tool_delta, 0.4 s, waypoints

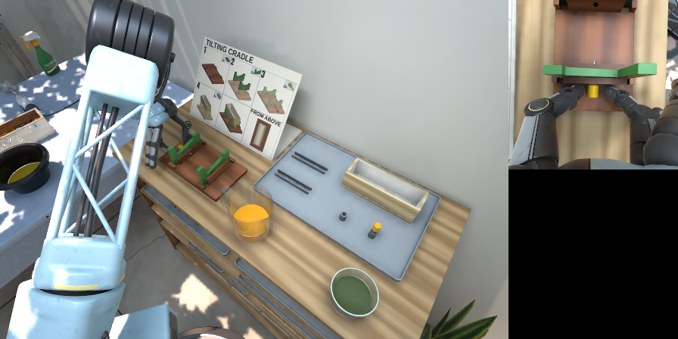R -290 713 696, 34 90 -28, -65 1 -76, 31, tips 0 -27 176, 30 125 156, 0 27 178, -30 118 163. Base. Camera 756, -3 78 63, 100 4 0

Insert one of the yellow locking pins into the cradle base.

R501500466500500500515t500492501i500499500m500505500r500506495 B500500500
